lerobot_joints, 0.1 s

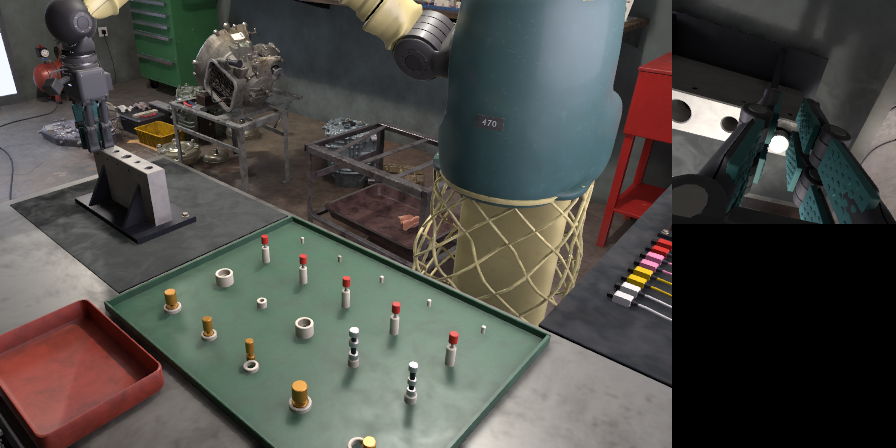R joints 152 45 -4 88 -43 -61 5, 701 -651 141, 0 0 -100, -17 -99 0, 16. Torso joints 582. Camera 1323 344 522, -74 -48 -48, -55 84 0
{"j1.pos": 152.2, "j2.pos": 45.1, "j3.pos": -3.9, "j4.pos": 88.2, "j5.pos": -42.6, "j6.pos": -61.0, "j7.pos": 5.1, "grip.pos": 14, "t1.pos": 581.5}

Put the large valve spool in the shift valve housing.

{"j1.pos": 152.2, "j2.pos": 45.0, "j3.pos": -4.0, "j4.pos": 88.3, "j5.pos": -42.9, "j6.pos": -60.5, "j7.pos": 5.2, "grip.pos": 28, "t1.pos": 581.5}
